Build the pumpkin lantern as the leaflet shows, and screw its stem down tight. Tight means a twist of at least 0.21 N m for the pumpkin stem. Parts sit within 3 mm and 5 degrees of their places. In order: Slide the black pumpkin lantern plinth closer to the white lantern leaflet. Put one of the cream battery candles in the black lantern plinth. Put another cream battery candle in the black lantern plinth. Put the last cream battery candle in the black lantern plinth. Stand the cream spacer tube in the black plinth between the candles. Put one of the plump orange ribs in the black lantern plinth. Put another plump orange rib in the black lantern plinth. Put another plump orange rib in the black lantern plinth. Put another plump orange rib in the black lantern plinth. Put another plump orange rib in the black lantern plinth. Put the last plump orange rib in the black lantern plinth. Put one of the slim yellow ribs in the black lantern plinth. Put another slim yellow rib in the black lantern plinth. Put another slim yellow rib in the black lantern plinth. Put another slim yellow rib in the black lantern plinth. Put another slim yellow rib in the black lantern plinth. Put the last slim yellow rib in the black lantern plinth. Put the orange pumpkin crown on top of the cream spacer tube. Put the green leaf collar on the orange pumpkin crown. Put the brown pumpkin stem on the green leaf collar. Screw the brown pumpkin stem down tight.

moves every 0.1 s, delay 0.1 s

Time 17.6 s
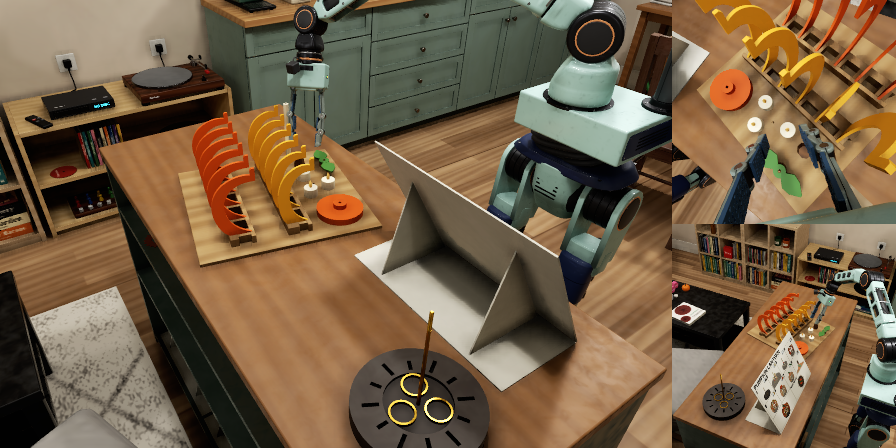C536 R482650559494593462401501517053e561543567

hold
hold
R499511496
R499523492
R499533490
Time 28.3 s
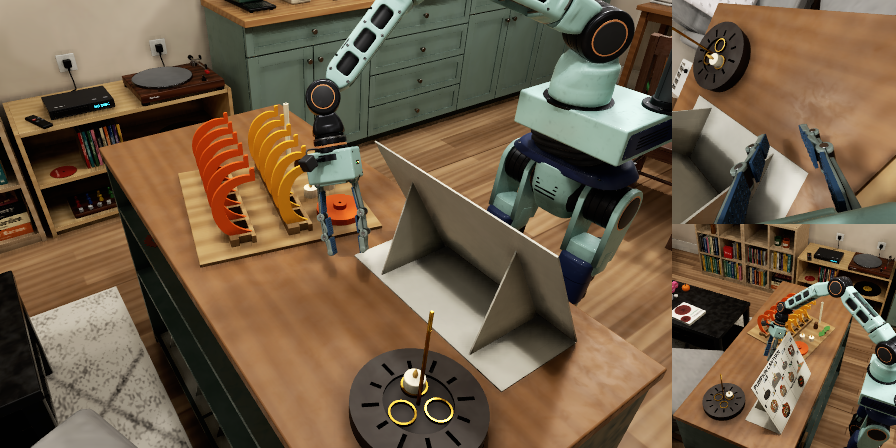C536 R506657460515588454408529526053e555539524

R494495555503531504500
R495494554504529504500
R495495549505523503500
R493496549505517502500e513482507
R491496552506512502500e511487506
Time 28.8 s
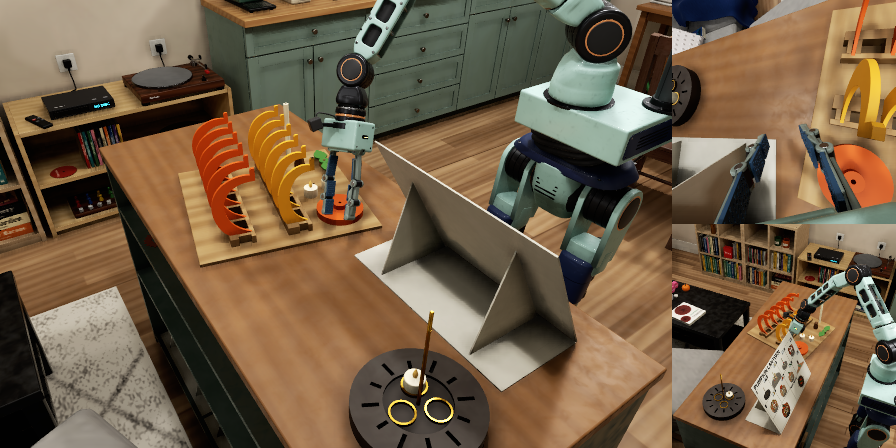C536 R503655488486590458431522569053e563524539

R488496555506507501500e507492508
R485496557507503501500
R482496556507499501500
R481496557507497501500
R479497556507494501500
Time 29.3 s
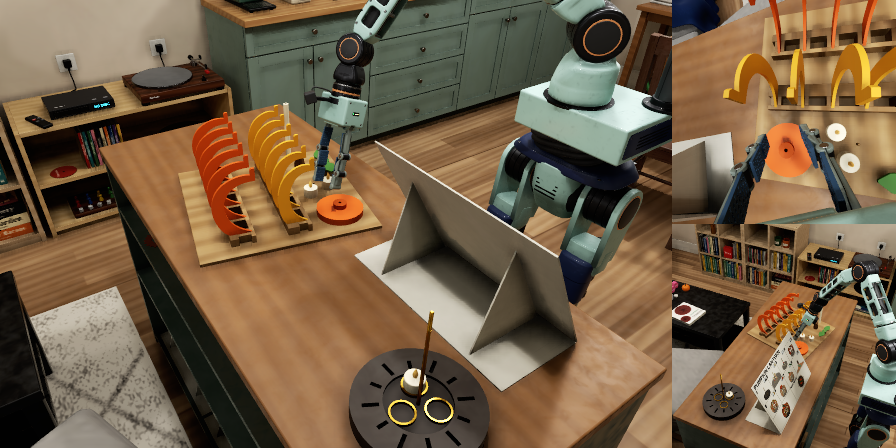C536 R496652517479593470439511578053e567520544

R477496554506491501500
R476497551506490501500
R476497546506490501500
R481498535505491501500
R488499523503494501500
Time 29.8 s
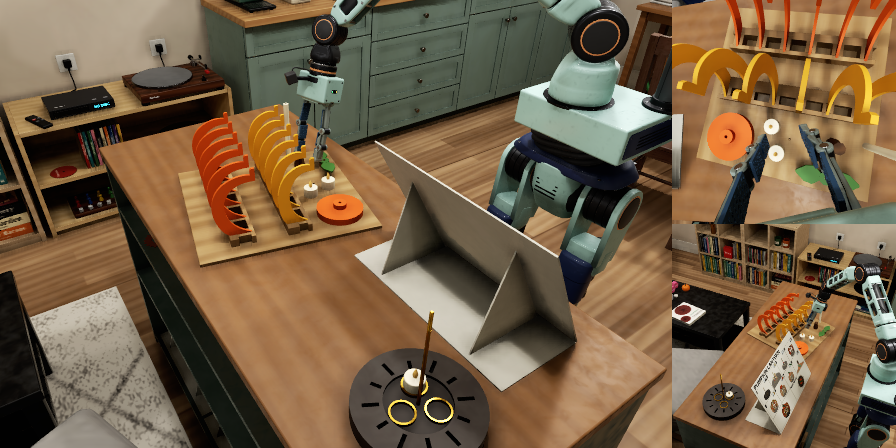C536 R484650546482596477427502568053e563527552

R494499510
hold
hold
R500500500
hold
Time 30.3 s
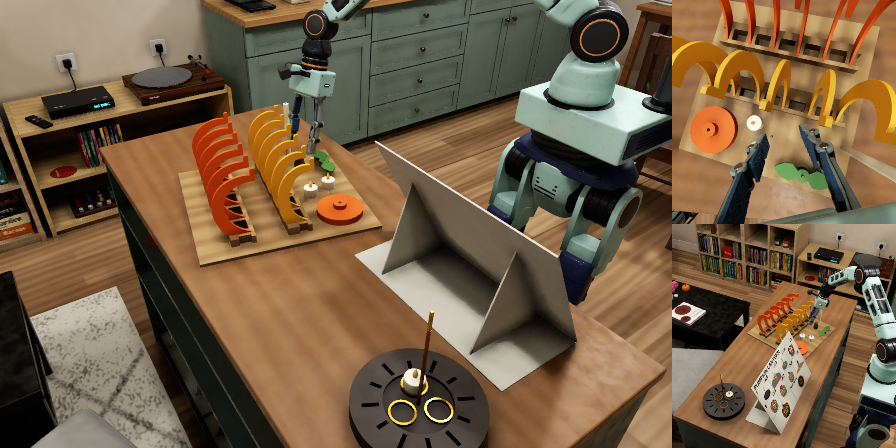C536 R481650552482596479423500564053e562530554

B500505500
B500513500
B500522500
B501527500
B501528499
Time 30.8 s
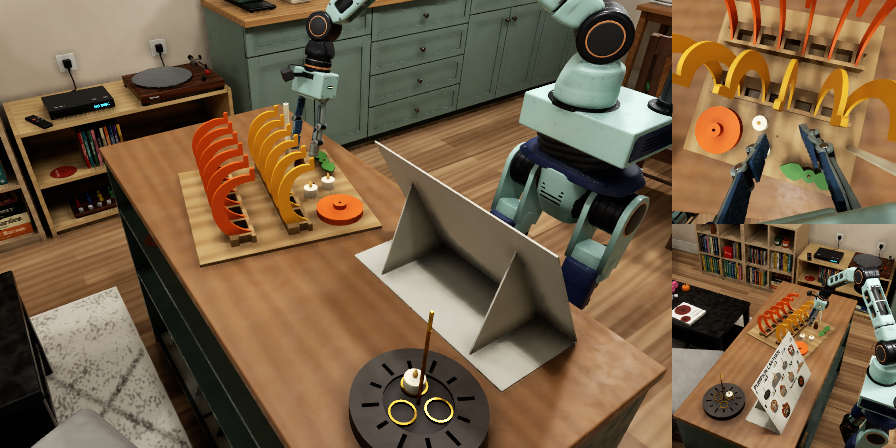C536 R483650548482596479424500564053e565530550

B501526499
B500520500
B500511500
hold
hold
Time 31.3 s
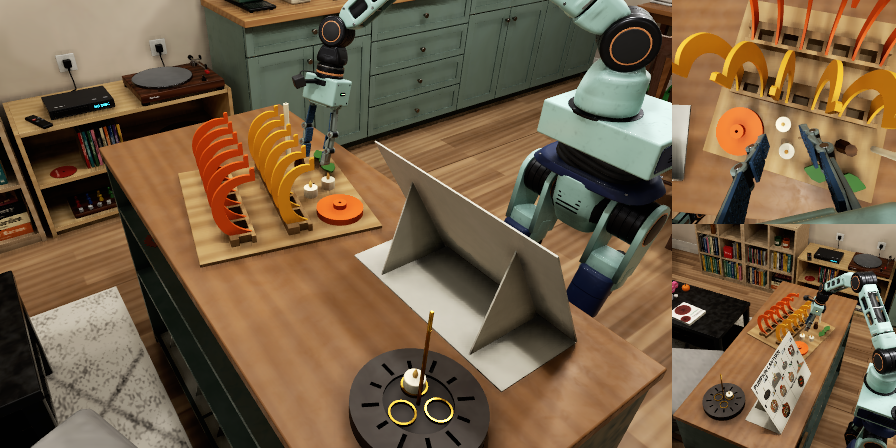C536 R490650538482596479424500565053e571530540

hold
hold
hold
hold
R499511497
